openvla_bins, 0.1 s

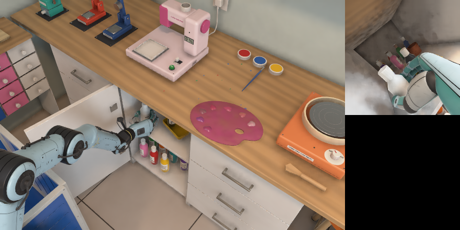R -139 -9 1666, -2 -53 85, 100 -1 1, 44, tips 18 24 148, 25 86 149, 4 86 150, -15 83 145, -33 82 130. Camera 1365, 0 -65 -76

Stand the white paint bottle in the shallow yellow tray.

136 137 120 128 128 128 66 128 128 128 128 128 128 128 128 128 128 128 128 128 128 128
